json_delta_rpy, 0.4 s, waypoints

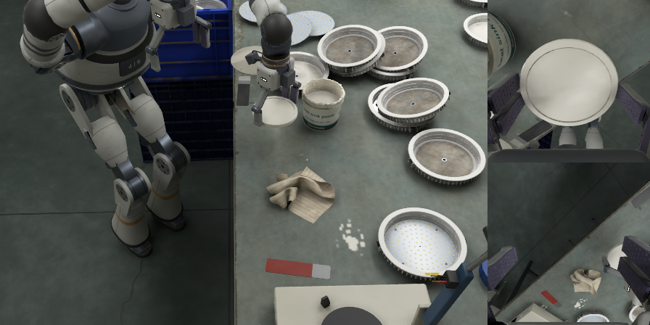R 398 -78 1039, 0 0 -100, 0 100 0, 120. L 524 98 848, 0 0 -100, 5 -100 0, 112. Camera 1235 -724 1761, -50 50 -71, 72 70 -2

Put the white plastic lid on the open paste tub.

{"right": {"position": {"x": 0.1, "y": -0.1, "z": -0.1}}, "left": {"position": {"x": 18.1, "y": 69.4, "z": 20.7}, "rotation": {"roll": 0.3, "pitch": 0.2, "yaw": 0.0}, "grip": 0.89}}
